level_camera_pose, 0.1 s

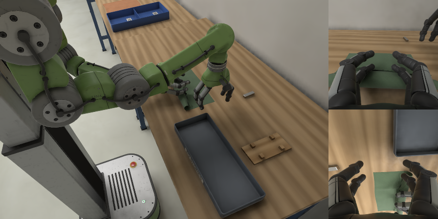R 142 570 569, 0 100 0, -95 0 -32, 90, tips 19 -53 147, 18 53 147, -18 53 147, -18 -53 146. L 38 588 706, 92 26 30, 31 0 -95, 40, tips 18 28 147, 18 -28 147, -18 -28 147, -18 29 147. Base. Camera 1498, -6 73 68, 100 8 0
R535643392500600500405500468090t500500500i500500500m500500500r500500500 L510647427592526530531500405040t500500500i500500500m500500500r500500500 B500500500

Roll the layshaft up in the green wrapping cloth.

Rt500501500 L511648427592526530531500405040m500501500
